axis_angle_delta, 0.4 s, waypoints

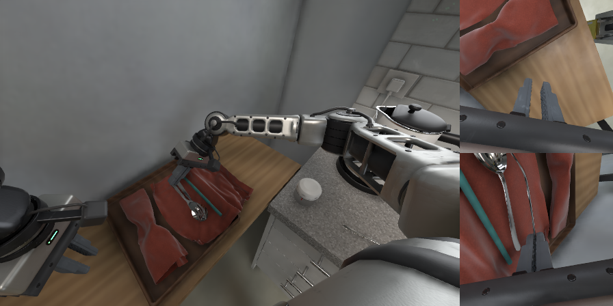R 448 9 44, -10 73 -68, -26 63 73, 3. L 281 172 113, 0 0 -100, -93 36 0, 16. Base. Head -22 45. Camera 115 -31 448, 66 -27 -71, -38 -93 0

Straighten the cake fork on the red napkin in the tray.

right position: -0.1 0.2 -1.1; rotation: 0.91 0.37 -0.16 1.1; gripper: 0.0
left position: 0.0 0.0 0.0
base: 0.0 0.0 0.0
head: 0.1 0.0
